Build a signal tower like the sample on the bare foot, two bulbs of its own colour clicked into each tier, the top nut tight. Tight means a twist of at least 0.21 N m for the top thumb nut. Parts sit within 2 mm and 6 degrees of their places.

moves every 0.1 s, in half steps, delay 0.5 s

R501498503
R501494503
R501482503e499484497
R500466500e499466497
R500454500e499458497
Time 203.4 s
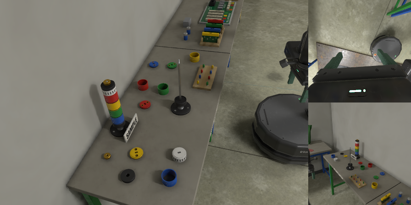C543 R630696456500600500496500600110e681598523

R501446503e501456503
R501448503e501458503
R501458503e499462497
R501462503e499462497
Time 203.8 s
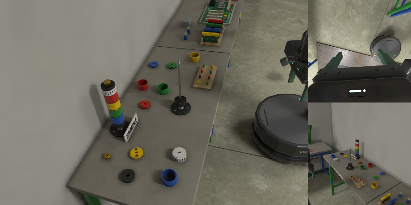C543 R630692456500600500496500600110e681594523

R501460503e499460497
R501462503e499460497
R499472502e498466495
hold
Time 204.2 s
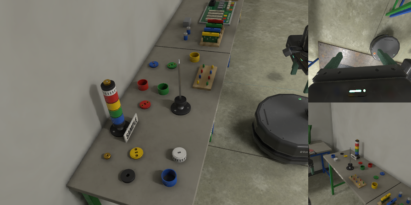C543 R630680456500600500496500600110e682585524

hold
hold
R502496501
hold
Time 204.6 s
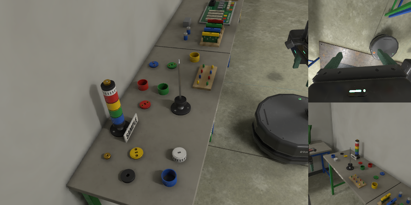C543 R630674456500600500496500600110e681576523

hold
R501498503 B501503499
B504509498
B507515497
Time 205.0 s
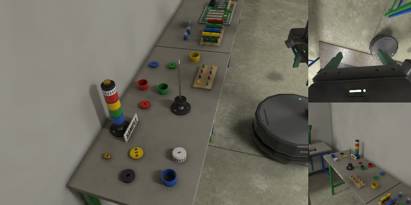C543 R630674456500600500496500600110e681576523

B509521497
B511526495
B514531494
B516536493
B518541492
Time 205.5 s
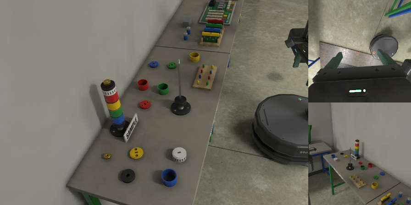C543 R629673454500600500496500600110e679576520

B520545491
B521549491
B523553490
B525556489
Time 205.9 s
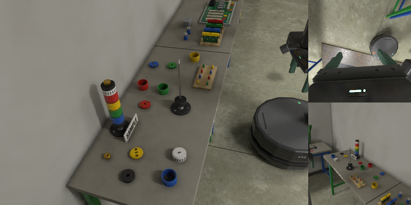C543 R620674444500600500498500600110e671576508

B526559489
B527561489
B528563488
B529564487
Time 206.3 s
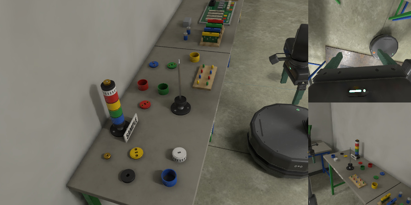C543 R605674428500600500501500600110e656576490

B529565487
B529566488
B529566488
B529565488
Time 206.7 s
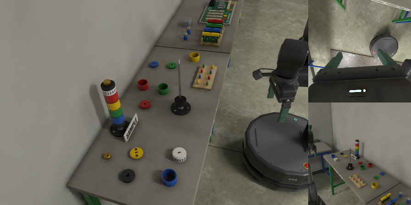C543 R584674407500600500504500600110e638576467

B528563488
B527561488
B526559488
B525557489
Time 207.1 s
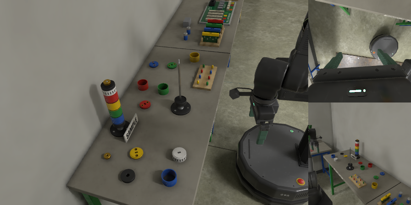C543 R558674383500600500509500600110e617576443

B524554490
B523550491
B521546491
B518542492
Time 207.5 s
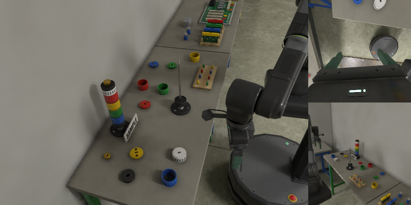C543 R538674366500600500512500599110e597576422

B516538493
B514532494
B512527495
B509522496
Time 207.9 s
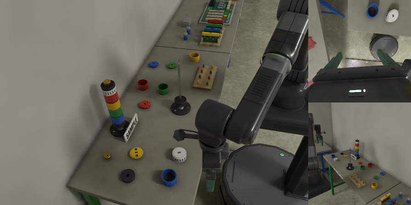C543 R518674350500600500515500599110e579576405

B507516497
B505510498
hold
hold
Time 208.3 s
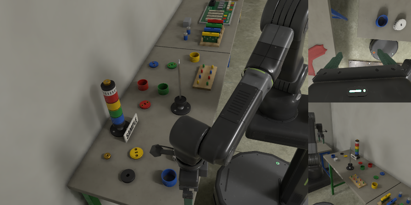C543 R505674339500600500517500599110e568576394

hold
hold
hold
hold
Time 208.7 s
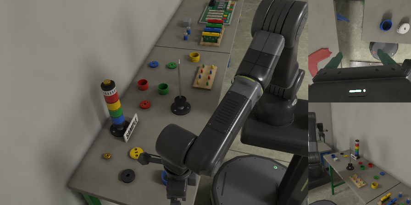C543 R499674335500600500518500598110e564576390

hold
R501494513500500500496
R501488529500500500493
R500478550
